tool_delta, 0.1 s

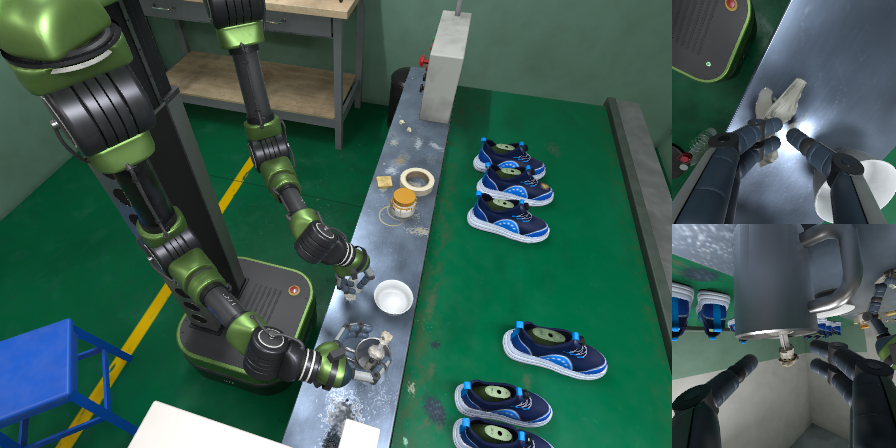R 71 806 335, 78 39 48, -52 0 85, 56, tips 0 -38 145, 12 36 147, -12 36 146. L 42 912 549, 12 99 2, 98 -12 15, 4, tips 0 11 145, 12 -10 147, -12 -10 147. Camera 1680, -1 77 64, 100 1 0

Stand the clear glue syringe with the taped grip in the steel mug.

R495501477500502499506t500496500i500504500m500504500 L500500501500500500501t500500500i500500501m500500501
